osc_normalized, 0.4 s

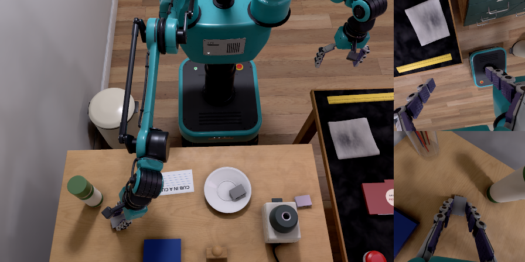R 838 -362 27, 17 -47 -87, -94 -35 1, 31. L 359 355 119, 0 0 -100, 0 -100 0, 116. Camera 1032 -101 1040, -43 -2 -90, 2 100 -3

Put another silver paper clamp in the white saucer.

[-0.130, 0.356, 0.217, -0.026, 0.054, 0.000, 0.63, -0.002, -0.001, 0.001, 0.000, 0.000, 0.000, -1.00]
